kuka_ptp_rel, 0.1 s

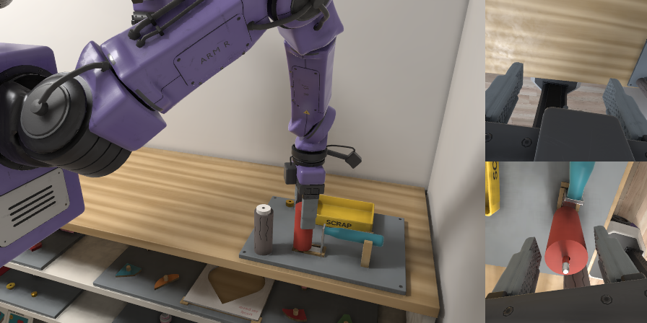R joints 142 40 -3 103 -35 -46 -95, 459 -417 90, 0 0 -100, -89 -45 0, 62. L joints 129 -13 31 37 21 -113 66, 599 15 380, 0 0 -100, 0 -100 0, 94. Torso joints 805. Base. Camera -238 -583 537, 83 37 -42, 40 -92 -1

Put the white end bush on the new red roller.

R: PTP_REL {A1 1.94, A2 -1.00, A3 -0.74, A4 1.24, A5 1.17, A6 -0.47, A7 2.06}
L: PTP_REL {A1 0.20, A2 0.12, A3 0.00, A4 0.37, A5 -0.08, A6 0.24, A7 -0.11}
